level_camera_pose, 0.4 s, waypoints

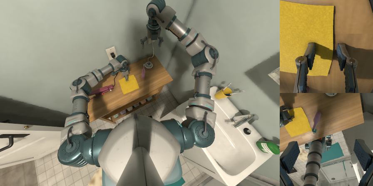R 71 511 511, 0 100 0, 99 0 14, 96. L -126 831 469, 2 100 -5, -41 5 91, 40. Base. Head -8 69. Camera 1667, 0 93 36, 100 0 0
R518628378500600500599500514096 L469708367502600495459505591040 B500500500 E500500

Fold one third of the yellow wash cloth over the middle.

L470709365502600495459505591019
